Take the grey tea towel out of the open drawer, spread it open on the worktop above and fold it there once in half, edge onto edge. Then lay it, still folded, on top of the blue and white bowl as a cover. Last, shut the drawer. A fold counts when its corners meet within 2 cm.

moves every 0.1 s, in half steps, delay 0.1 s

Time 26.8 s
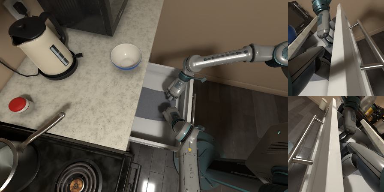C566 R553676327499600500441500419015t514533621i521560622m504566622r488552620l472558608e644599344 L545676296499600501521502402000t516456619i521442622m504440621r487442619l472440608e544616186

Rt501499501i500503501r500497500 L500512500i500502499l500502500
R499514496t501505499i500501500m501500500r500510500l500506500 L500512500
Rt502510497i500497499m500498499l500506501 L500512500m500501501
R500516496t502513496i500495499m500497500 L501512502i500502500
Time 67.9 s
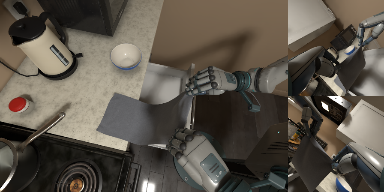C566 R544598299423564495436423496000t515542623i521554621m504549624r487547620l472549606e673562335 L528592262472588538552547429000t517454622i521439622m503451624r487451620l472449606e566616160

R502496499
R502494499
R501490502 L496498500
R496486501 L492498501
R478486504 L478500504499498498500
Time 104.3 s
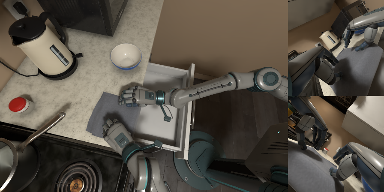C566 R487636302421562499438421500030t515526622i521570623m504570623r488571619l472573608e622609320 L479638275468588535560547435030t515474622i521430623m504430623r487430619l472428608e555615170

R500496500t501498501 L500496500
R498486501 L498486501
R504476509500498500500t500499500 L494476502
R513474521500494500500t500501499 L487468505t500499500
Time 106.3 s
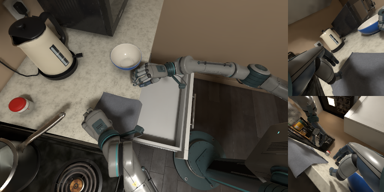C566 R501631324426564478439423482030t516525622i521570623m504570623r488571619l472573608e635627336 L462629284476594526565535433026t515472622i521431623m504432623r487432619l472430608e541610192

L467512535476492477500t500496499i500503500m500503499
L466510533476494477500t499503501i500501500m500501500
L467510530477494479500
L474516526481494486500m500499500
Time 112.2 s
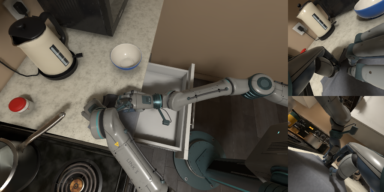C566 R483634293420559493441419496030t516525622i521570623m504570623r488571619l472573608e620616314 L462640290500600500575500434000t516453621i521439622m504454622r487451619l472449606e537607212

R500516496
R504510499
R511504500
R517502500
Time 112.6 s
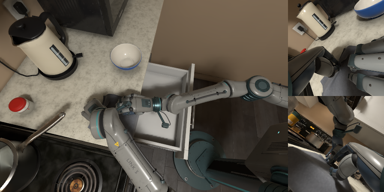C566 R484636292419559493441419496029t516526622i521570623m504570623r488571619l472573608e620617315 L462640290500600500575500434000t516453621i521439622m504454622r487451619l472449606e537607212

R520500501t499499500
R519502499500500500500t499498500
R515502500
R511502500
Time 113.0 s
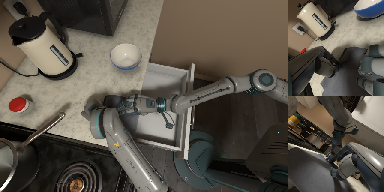C566 R488636292419559493442419496029t515526622i521570623m504570623r488571619l472573608e623613320 L462640290500600500575500434000t516453621i521439622m504454622r487451619l472449606e537607212

hold
hold
Rt500497501
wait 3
Rt500497501 L502498499
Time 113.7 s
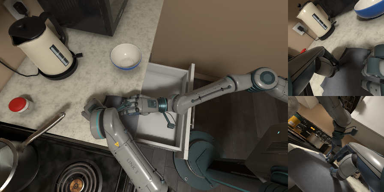C566 R489636292419559493441419496029t515526622i521570623m504570623r488571619l472573608e623613321 L462640290500600500575500434000t516453621i521439622m504454622r487451619l472449606e537607212

Rt500496501 L503492497
L507490491
R501502502t501496501 L514492488
R500500500 L514500488
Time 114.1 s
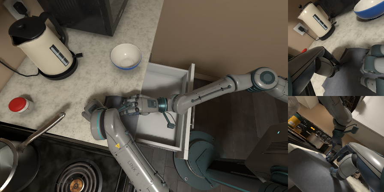C566 R489636292419559493441419496029t515526622i521570623m504570623r488571619l472573608e623613321 L464638289500600500575500434000t516453621i521439622m504454622r487451619l472449606e538606209

R497498499 L509510490
R494490496501494502500t500496500 L505514496
R490484496501490504500 L502512499
R480486493499492503500t500500499
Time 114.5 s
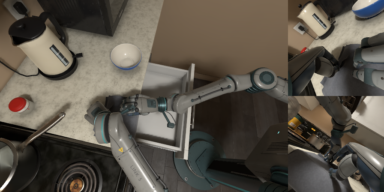C566 R488634291419558491443418493033t515522622i521570623m504570623r488571619l472573608e623614321 L465640287500600500575500434000t516453621i521439622m504454622r487451619l472449606e538607206

R471496488499494503500t500502499
R475510486t500503500
R487520494500500500500
R501512497
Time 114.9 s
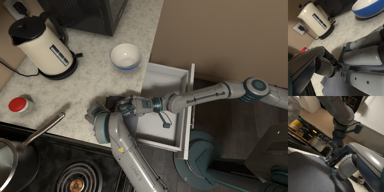C566 R483635289419557488443418491031t515524622i521570623m504570623r488571619l472573608e620621314 L465640287500600500575500434000t516452621i521439622m504454622r487451619l472449606e538607206

R511506500
R515502500
R520502501
R517502500
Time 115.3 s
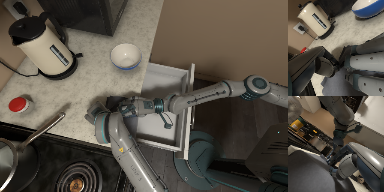C566 R487636289419557488444418492029t515526622i521570623m504570623r488571619l472573608e622619318 L465640287500600500575500434000t516452621i521439622m504454622r487451619l472449606e538607206

R513502499
hold
Rt499499500
Rt499498500
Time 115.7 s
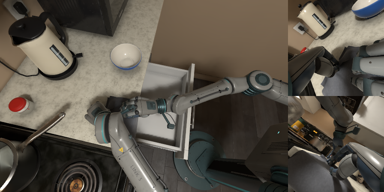C566 R488636289419557488444418492029t515526622i521570623m504570623r488571619l472573608e623618320 L465640287500600500575500434000t516452621i521439622m504454622r487451619l472449606e538607206

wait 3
Rt500497500
R499504503
hold
hold
Rt499496501
hold
R500500500t499495501
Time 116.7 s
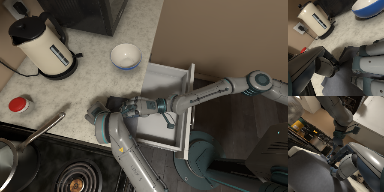C566 R488636289419557488443418492029t515527621i521570623m504570623r488571619l472573608e623618320 L465640287500600500575500434000t516452621i521439622m504454622r487451619l472449606e538607206

R500492500
R499484503t499495501 L496504501
R500476504t499498501 L494504500
R500476504t500502500 L490504502
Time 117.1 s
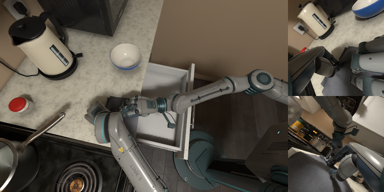C566 R488633289419557488443418492034t514522622i521570623m504570623r488571619l472573608e623615321 L465640288500600500575500434000t516452621i521439622m504455622r487451619l472449606e538607207

R500484504 L482504503
R498492505t501503499 L476504505
R497496508 L473504507
R499498507 L471504507
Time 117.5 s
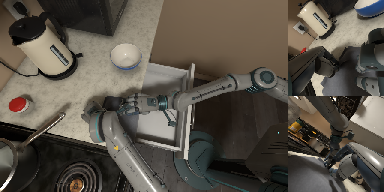C566 R488630291419557488443418492030t515525622i521570623m504570623r488571619l472573608e623614321 L460640288500600500575500434000t516452621i521439622m504455622r487451619l472449606e537606211

R499498507 L470504506
R498496505 L472504505
R497498503 L478504504
R499500503 L484504504
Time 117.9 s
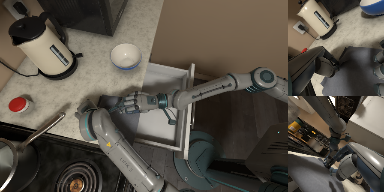C566 R488630292419557488443418492030t515525622i521570623m504570623r488571619l472573608e623614321 L455640290500600500575500434000t516452621i521439622m504455622r487451619l472449606e537606218

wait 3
L497504499
hold
R498500501 L497502499
L499496498
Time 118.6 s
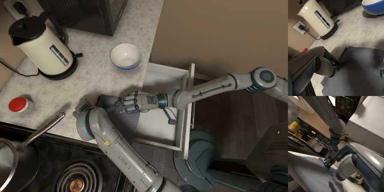C566 R488630292419557488443418492030t515525622i521570623m504570623r488571619l472573608e623614322 L454640290500600500575500434000t516452621i521439622m504455622r487451619l472449606e537606219

L500488500
L502478499
R500502500 L506474498
R497506497 L511482496
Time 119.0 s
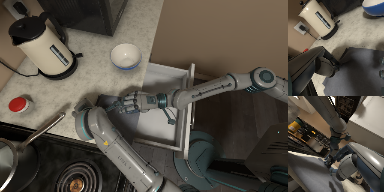C566 R488630292419557488443418492030t515525622i521570623m504570623r488571619l472573608e623614321 L454637290500600500575500434000t516452621i521439622m504454622r487451619l472449606e537604219

R491510493 L514492492
R486510493 L512504493
R486508493 L509514494e501514480
R489506494 L506522498
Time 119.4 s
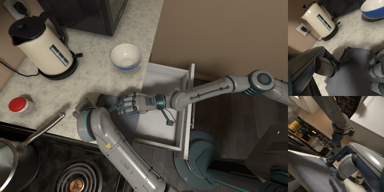C566 R486632291419557488443418492030t515525622i521570623m504570623r488571619l472573608e621617318 L457636288500600500575500434000t516452621i521439622m504454622r487451619l472449606e537605215

R490506496 L502522499
R490504497 L500518500
R493502499 L500514500
L500508500
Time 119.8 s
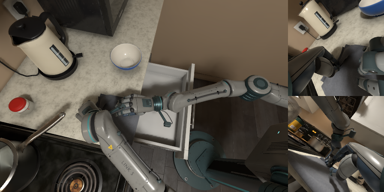C566 R484633290419557488443418492030t515525622i521570623m504570623r488571619l472573608e620620314 L457640288500600500575500434000t516452621i521439622m504454622r487451619l472449606e537606214

hold
hold
R498508501
R497514499
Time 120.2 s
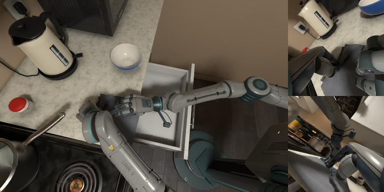C566 R484633290419557488444418492030t515525622i521570623m504570623r488571619l472573608e620621314 L457640288500600500575500434000t516452621i521439622m504454622r487451619l472449606e537607214

R497516497
R499516496
R503512497
R508504499
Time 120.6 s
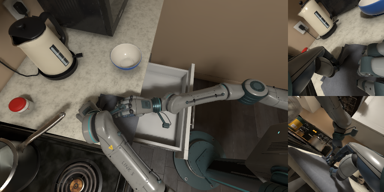C566 R484636289419557488443418492030t515526622i521570623m504570623r488571619l472573608e620623313 L457640288500600500575500434000t516452621i521439622m504454622r487451619l472449606e537607214

R513500499
R515502500t500499501
R513504501
R509504501
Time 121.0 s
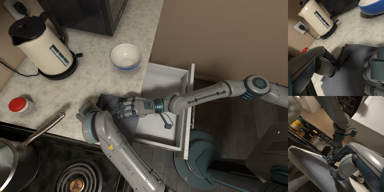C566 R487636289419557488444418492029t515527622i521570623m504570623r488571619l472573608e622620318 L457640288500600500575500434000t516452621i521439622m504454622r487451619l472449606e537607214

R504502500t499497500
hold
Rt500496500
Rt500496501
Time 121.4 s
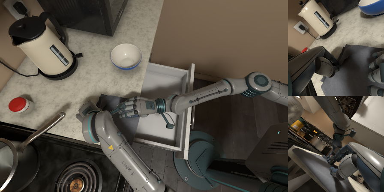C566 R488636289419557488444418492028t515527622i521570623m504570623r488571619l472573608e622619319 L457640288500600500575500434000t516452621i521439622m504454622r487451619l472449606e537607214

Rt500495501
Lt500490495i500506498m500501499r500499500l501500500
L498502501t500501498i500501499m500494500r500494501l499493502
Rt500495501 L498500501t499515501i500494501m499482502r500485501l499486502
Rt500494501 L498498501t499521502i500493501m499482502r500484500l500487501
L500498500i500492500m500488500l501492500
Lm501488500r500494499l500491500
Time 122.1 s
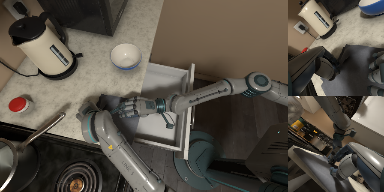C566 R487636289419557488443418492029t515527622i521570623m504570623r488571619l472573608e622619319 L457640288500600500575500434017t515468622i521434623m503438623r487436620l472436608e537606214

Rt500493501 Lt500503500i500499500m501490500l500493500
Lm500496500
Lm500501500
hold
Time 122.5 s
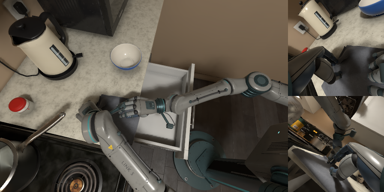C566 R487636289419557488443418492029t515526622i521570623m504570623r488571619l472573608e622619319 L457640288500600500575500434026t515473622i521432623m504431622r487432619l472428608e537606214

Rt499493501 L498500501
L498498501
Rt499492501 L500492500
L500486500
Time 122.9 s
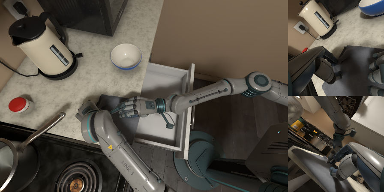C566 R487636289419557488443418492029t515526622i521570623m504570623r488571619l472573608e622619319 L457639288500600500575500434026t515473622i521432623m504432623r487432619l472428608e537606214

Rt499492502 L500478500
L500470500
L500468500
R500504500 L498472501
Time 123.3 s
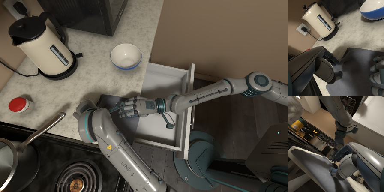C566 R488636289419557488444418492030t515526622i521570623m504570623r488571619l472573608e622619319 L457633288500600500575500434026t515473622i521432623m504432623r487432619l472428608e537604215

Rt500492501 L498480501
hold
Rt500491501
hold
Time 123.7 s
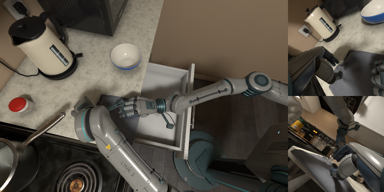C566 R488636289419557488444418492030t515526622i521570623m504570623r488571619l472573608e622619319 L457630288500600500575500434026t515473622i521432623m504432623r487432619l472428608e538602216

hold
L496502495507500506500t500495500i500506499m500504500r500505500l500507500
L494502490511500513500
Rt499491501 L490504480516500519500t500495500m500504501l501503500
R499504498 L489504477522500523500t500498499i499500500m499500500l501502500
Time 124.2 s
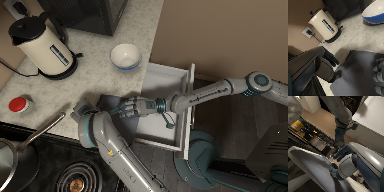C566 R488636289419557488444418492030t515525622i521570623m504570623r488571619l472573608e622619319 L456630286491599507574512434017t515468622i521437622m504436623r487437619l472434608e538605208

Rt499491501 L490506474525500525500t500493498i500502500m500501500
L490506474524500527500t500499499i500498500m500501499
L487506477523500525500t500495498i500501499m500503499
L486510480522500522500t499503501i500500501m500502500
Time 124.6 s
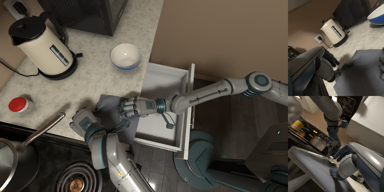C566 R488636289419557488444418492030t515525622i521570623m504570623r488571619l472573608e622619319 L453631281472593525569538439012t515464620i521437622m504437622r487437619l473435608e541610193

L483512485515500516500t500498500i500501500m500501500
Rt500491501 L480518493507500508500t501493498i500504499m500501499
L477520501t501488496i500507499m500503499
L475520503t501492497i500504499m500502499
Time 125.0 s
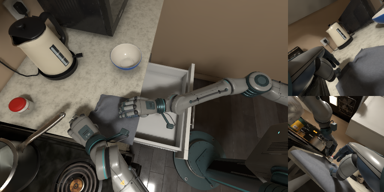C566 R488636289419557488444418492030t515525622i521570623m504570623r488571619l472573608e622619319 L448634279465588531566547441002t516458619i521442622m504439622r487437619l473435608e542611190

L477520501500500500500m500501500
L478518500t499512504i500495501m500498501l499499500e494508513
L481516501e494510513
L486514501m500498501l499500500
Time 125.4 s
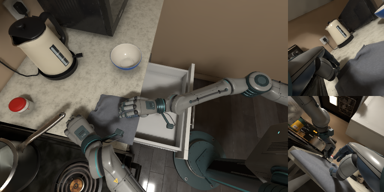C566 R488636289419557488443418492030t515525622i521570623m504570623r488571619l472573608e622619319 L444638279465588531566547441009t515463621i521439622m504439622r487437619l472435608e541613194

L491508499l500501500
L495504493
L497502488
L499502486
